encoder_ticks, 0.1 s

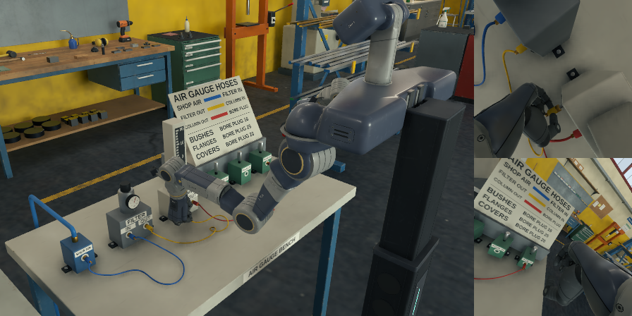R joints 91 87 -91 120 49 -53 52, 470 -360 271, 25 -4 -97, 95 -16 25, 13, tips 18 27 106, 17 66 108, 6 44 74, -10 40 66, -22 39 60. L joints -6 39 16 59 3 -94 88, 577 148 37, 9 -76 -64, 3 -64 77, 0, tips 18 -36 105, 19 -58 107, 6 -45 63, -10 -43 56, -22 -42 51. Torso joints 682. Base. Camera -368 956 850, 60 -67 -43, -74 -67 1
3089,3043,1015,3419,2610,1449,2636,13,18,27,106,17,66,108,6,44,74,-10,40,66,-22,39,60,1981,2487,2233,2716,2084,976,3050,0,18,-36,105,19,-58,107,6,-45,63,-10,-43,56,-22,-42,51,682,0,0,2048

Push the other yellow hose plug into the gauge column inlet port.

3087,3042,1015,3417,2609,1449,2636,13,18,27,106,18,66,108,6,44,74,-10,41,65,-21,39,59,1989,2516,2230,2670,2079,992,3048,0,20,-52,97,22,-42,97,7,-45,62,-10,-44,56,-21,-41,51,682,0,0,2048
